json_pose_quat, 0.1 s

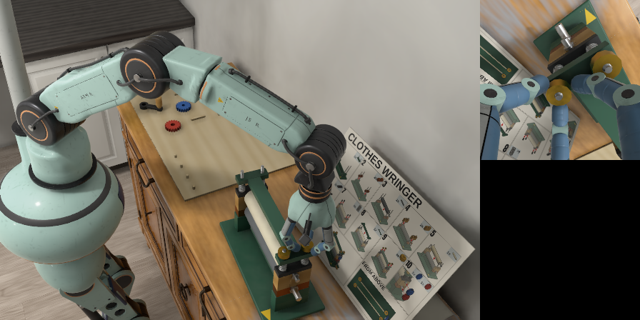R 381 -521 216, -1 0 -100, -32 95 0, 27, tips 0 -21 147, 19 11 146, -19 11 147. Base. Camera -50 -1070 1061, 33 67 -67, 90 -44 1
{"arm": {"position": [0.381, -0.521, 0.216], "rotation": [0.003, 0.165, -0.986, 0.001], "gripper": 0.027, "thumb": [0.000, -0.021, 0.147], "index": [0.019, 0.011, 0.146], "middle": [-0.019, 0.011, 0.147]}, "base": [0.000, 0.000, 0.000]}

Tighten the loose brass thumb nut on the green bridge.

{"arm": {"position": [0.381, -0.520, 0.215], "rotation": [0.004, 0.138, -0.990, 0.001], "gripper": 0.019, "index": [0.015, 0.008, 0.147], "middle": [-0.016, 0.009, 0.147]}}
